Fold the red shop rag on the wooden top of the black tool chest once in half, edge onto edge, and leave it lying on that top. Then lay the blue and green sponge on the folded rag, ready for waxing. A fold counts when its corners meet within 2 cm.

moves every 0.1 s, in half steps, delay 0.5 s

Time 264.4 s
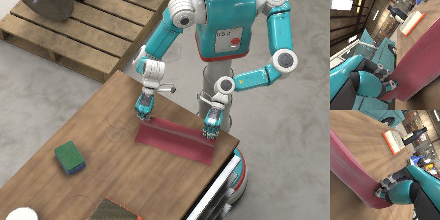C555 R484866499498600494465493406000t509522583i514532582m501531583r491530580l482530572e483864561 L529866482483588455531548582000t510481582i514471581m502472583r492471580l482470572e592840532

R508516519 L508516521
R508512521 L510514521
R508512521500500498500 L508512519
R507512517 L507510517
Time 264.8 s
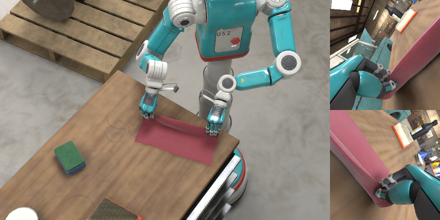C555 R486872505499600499465498406000t509522583i514532582m501531583r491530580l482530572e484866567 L532872488483588455531548582000t510481582i514472581m502472583r492471580l482470572e595843534

R505506512 L505506512
Lt501483494
hold
L502498504
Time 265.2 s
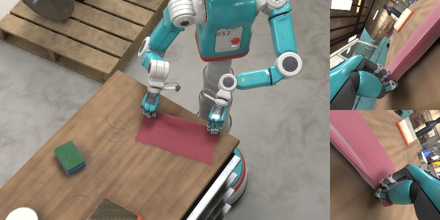C555 R487876509500600500465500406000t509522583i514532582m501531583r491530580l482530572e486867572 L533875492483588455531548582000t510481582i514472581m502472583r492471580l482470572e597846536

L502498504
hold
R502498506t502516494i499493497m501498498r500502500l499502500 L502498504t501486496i499504498m501500499r500497501l499497500
R505498508t501508497i500500499m501502498r500506500l499506500 L503496508t500493499i500495501m500494500r499492501l499494501
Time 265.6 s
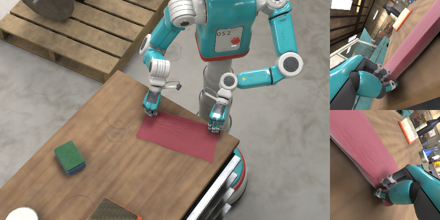C555 R488878511501600500465500406000t509522583i514532582m501531583r491530580l482530572e487867575 L534877494483588455531548582000t510481582i514472581m502472583r492471580l482470572e597847537

R505498510t501498499i500511501m501511500r500514501l499512500 L505494508t500499500i501486502m500487501r500487500l499488500
R505498510t501500499i501507500m500507500r500508500l500507500 L505494508t500499500m500488500r500490500l499488500
R505498508t501492499i501514499m501513500r500508500l500510500 L505494508t500506500i501485500m500486500r500492500l500489500
R503498508t500495500i500506500m501506500r501504499 L505494508t500504500i500494500m500494500r500495500l500494500
R503498510t500492500i500508500m501508500r500509500l500508500 L505494508t500507500i500493500m500493500r500492500l500493500
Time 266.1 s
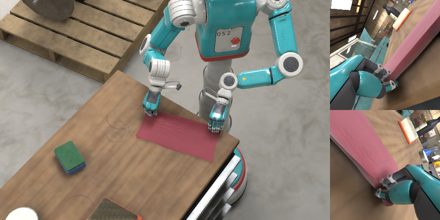C555 R488878511500600500465500406000t509522583i513532582m501531583r491530580l482530572e487867575 L534877494483588455531548582000t510481582i513472581m502472583r492471580l482470572e598847537

R505496510r500507500l500507500 L503494508l501495499
R502488506r500505500l501505500 L503490508i500497500
R502480504 L502486506
R502476504 L502484502
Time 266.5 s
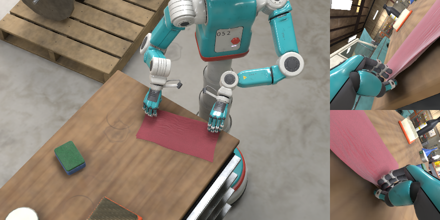C555 R489878512501600500465500406009t510521582i514541583m502541583r491541580l481540572e487867576 L534876495483588455531548582012t510480582i514458583m503458583r491459580l481457572e598847537

R502476502 L502482502
R500472498 L500478502502500500500
R498470494 L500476502504500498500e499478488
R497472490 L502474502508500497500
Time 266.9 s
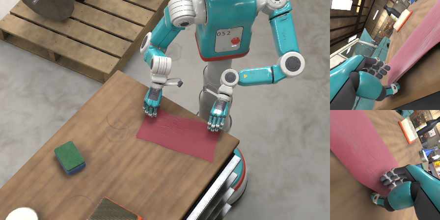C555 R489876514501600500465500406025t510514582i514548583m503549583r492549580l482550572e487867576 L535874496483588455531548582025t510487582i514451583m503451583r491451580l482450572e599847537

R495474486 L502474502510500497500
R492472481 L502472504512500495500
R486468477498502500500t500494500i500506500m500506500r500506500l500506500 L502468504514498495500
R476468474496506500500t500482500i500518500m500518500r500517500l500514498 L508468503512498495500
